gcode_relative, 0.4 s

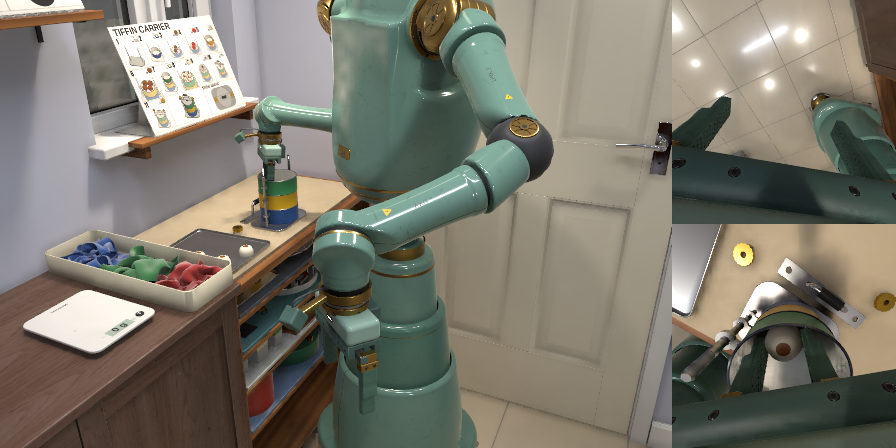R 188 -447 915, 10 0 -99, -10 -100 -1, 38. L 383 524 959, 0 0 -100, 0 -100 0, 110. Base. Camera 660 1142 1489, -36 -84 -40, -91 41 -3

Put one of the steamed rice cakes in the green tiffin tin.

T1 G91 G1 X0.6 Y0.4 Z-3.6 A-0.1 B-0.4 C0.0 S52.5
